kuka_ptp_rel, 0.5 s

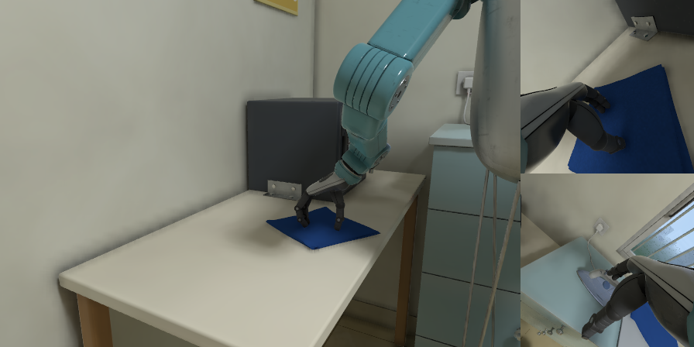R joints 120 1 -89 101 -101 93 -80, 403 75 1215, 0 0 -100, 100 0 0, 96, tips 15 -12 123, 21 106 124, 4 106 125. L joints -51 14 19 116 -15 -69 103, 62 489 765, 0 1 -100, 12 -99 -1, 63, tips 14 -8 124, 21 -85 125, 4 -85 125. Torso joints 385. Camera -757 176 1091, 84 50 -23, 51 -86 -1

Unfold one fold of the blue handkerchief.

R: PTP_REL {A1 0.06, A2 -0.01, A3 0.05, A4 -0.05, A5 0.05, A6 0.04, A7 -0.04}
L: PTP_REL {A1 10.50, A2 -0.90, A3 2.67, A4 -2.85, A5 3.66, A6 -16.56, A7 7.66}
L: GRIP(61.8)
L: SET_thumb({thumb_x 0.9, thumb_y 0.1, thumb_z -0.2})
